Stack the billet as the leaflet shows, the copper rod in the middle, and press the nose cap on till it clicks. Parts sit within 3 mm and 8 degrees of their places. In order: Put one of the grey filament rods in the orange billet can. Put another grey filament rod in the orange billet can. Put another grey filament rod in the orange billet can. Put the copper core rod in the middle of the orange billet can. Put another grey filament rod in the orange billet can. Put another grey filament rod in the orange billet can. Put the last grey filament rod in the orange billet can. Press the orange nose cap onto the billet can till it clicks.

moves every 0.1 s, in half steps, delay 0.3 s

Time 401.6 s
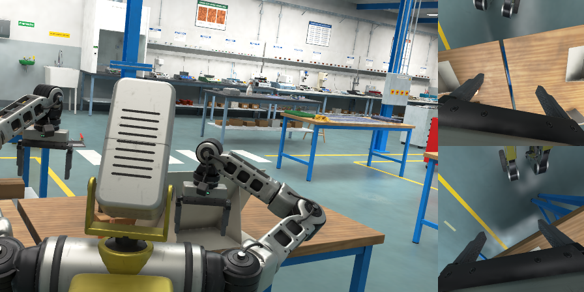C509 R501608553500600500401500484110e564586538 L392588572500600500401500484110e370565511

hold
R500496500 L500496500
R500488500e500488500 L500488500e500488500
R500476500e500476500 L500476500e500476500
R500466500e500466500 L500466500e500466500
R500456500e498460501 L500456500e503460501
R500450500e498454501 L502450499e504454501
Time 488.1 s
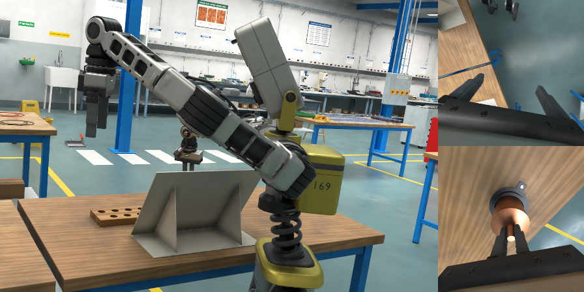C509 R482626757506598520404500528016e542557713 L438543519500600500505500400110e496521491

R499496498
hold
hold
hold
R500498500500500500534
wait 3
R500496500
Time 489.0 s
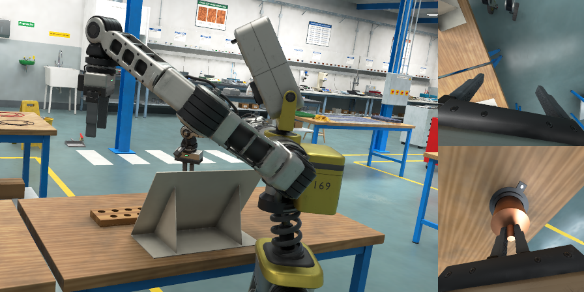C509 R482626757506598520404500528023e542557713 L438543519500600500505500400110e496521491

R499482498
R499460498
R502436499
R513424496
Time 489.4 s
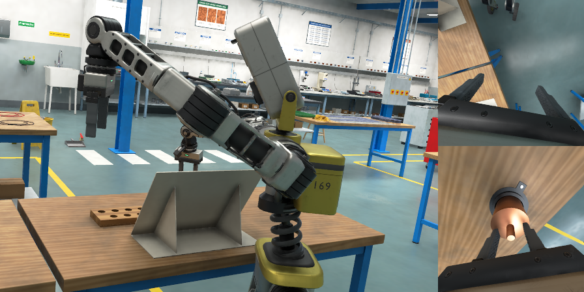C509 R482626757506598520404500528050e542557713 L438543519500600500505500400110e496521491

R537430484
R559444474
R577464464e584502493
R580482461e585506484
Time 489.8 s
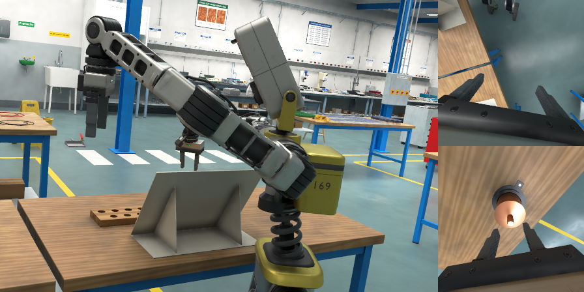C509 R483613756506598520404500528050e545556713 L438543519500600500505500400110e496521491

R569490467e572506482
R553492474e554504484
R534496482
R520500491
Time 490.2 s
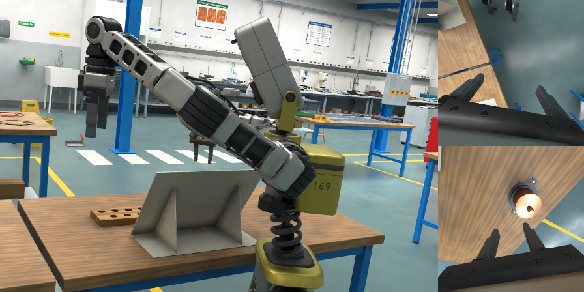C509 R498604749506598521404500528050e562556711 L438543519500600500505500400110e496521491

R509500497
hold
hold
hold
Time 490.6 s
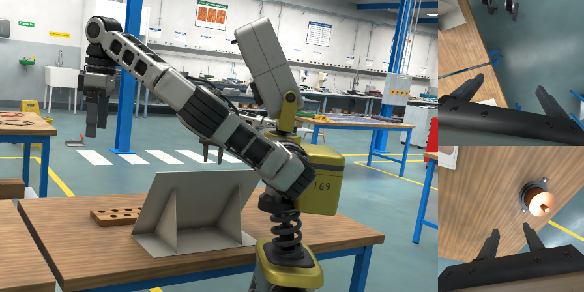C509 R507603745506598521404500528050e571557709 L438543519500600500505500400110e496521491

hold
R500502500
hold
hold
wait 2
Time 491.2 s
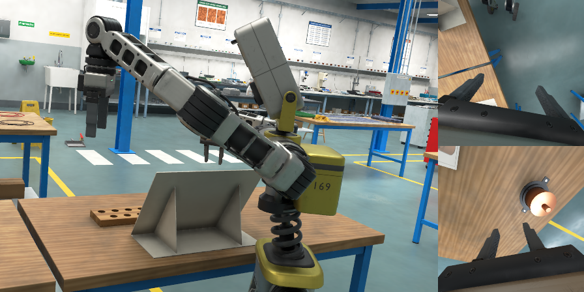C509 R507603745506598520404500528050e571557709 L438543519500600500505500400110e496521491

hold
hold
hold
hold
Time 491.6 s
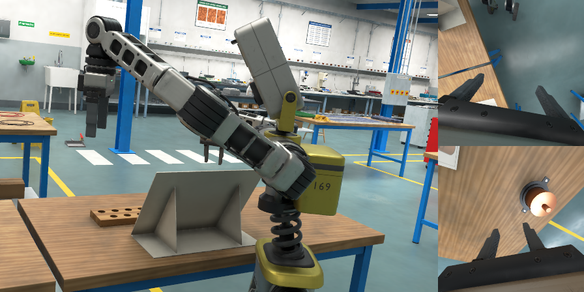C509 R507603745506598520404500528050e571557709 L438543519500600500505500400110e496521491

hold
hold
hold
hold
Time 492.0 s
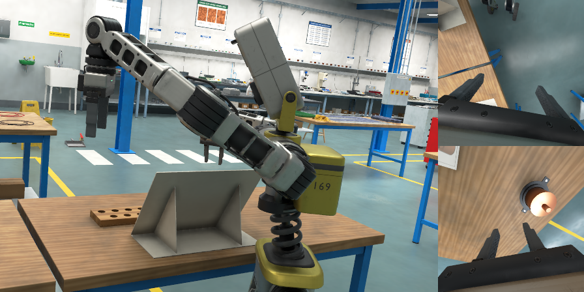C509 R507603745506598520404500528050e571557709 L438543519500600500505500400110e496521491

done
